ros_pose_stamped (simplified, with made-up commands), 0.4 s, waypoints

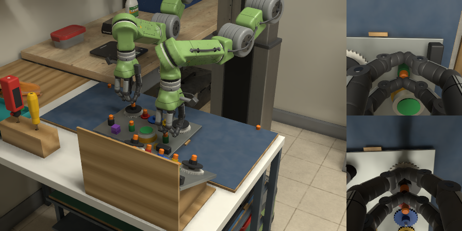R 517 -88 79, 0 0 -100, -99 -11 0, 0, tips 18 -5 147, 18 6 147, -18 5 146, -18 -7 147. L 583 150 70, 1 -1 -100, 99 12 1, 0, tips 19 4 146, 18 -6 147, -18 -7 145, -18 4 145. Base. Camera 1470 883 793, -67 -54 -50, -63 78 -1
right_pose: {position: {x: 0.5172, y: -0.0877, z: 0.0794}, orientation: {x: -0.745, y: 0.667, z: -0.001, w: 0.002}}
right_gripper: {position: 0.0000}
right_thumb: {thumb_x: 0.0184, thumb_y: -0.0054, thumb_z: 0.1468}
right_index: {index_x: 0.0184, index_y: 0.0060, index_z: 0.1473}
right_middle: {middle_x: -0.0184, middle_y: 0.0050, middle_z: 0.1459}
right_ring: {ring_x: -0.0184, ring_y: -0.0069, ring_z: 0.1466}
left_pose: {position: {x: 0.5833, y: 0.1505, z: 0.0705}, orientation: {x: 0.665, y: 0.747, z: 0.002, w: 0.007}}
left_gripper: {position: 0.0000}
left_thumb: {thumb_x: 0.0187, thumb_y: 0.0044, thumb_z: 0.1464}
left_index: {index_x: 0.0184, index_y: -0.0061, index_z: 0.1469}
left_middle: {middle_x: -0.0184, middle_y: -0.0067, middle_z: 0.1454}
left_ring: {ring_x: -0.0184, ring_y: 0.0040, ring_z: 0.1455}
base: {forward: 0.0000, left: 0.0000, turn_left: 0.000}

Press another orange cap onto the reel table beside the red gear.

right_pose: {position: {x: 0.5185, y: -0.0877, z: 0.0778}, orientation: {x: -0.748, y: 0.663, z: 0.002, w: 0.005}}
right_thumb: {thumb_x: 0.0184, thumb_y: 0.0026, thumb_z: 0.1438}
right_index: {index_x: 0.0184, index_y: -0.0051, index_z: 0.1423}
right_middle: {middle_x: -0.0184, middle_y: -0.0033, middle_z: 0.1421}
right_ring: {ring_x: -0.0184, ring_y: 0.0039, ring_z: 0.1423}
left_pose: {position: {x: 0.5833, y: 0.1506, z: 0.0694}, orientation: {x: 0.664, y: 0.747, z: -0.003, w: -0.003}}
left_thumb: {thumb_x: 0.0187, thumb_y: -0.0081, thumb_z: 0.1402}
left_index: {index_x: 0.0184, index_y: 0.0122, index_z: 0.1375}
left_middle: {middle_x: -0.0184, middle_y: 0.0085, middle_z: 0.1382}
left_ring: {ring_x: -0.0184, ring_y: -0.0111, ring_z: 0.1380}
base: {forward: -0.0002, left: -0.0002, turn_left: 0.000}
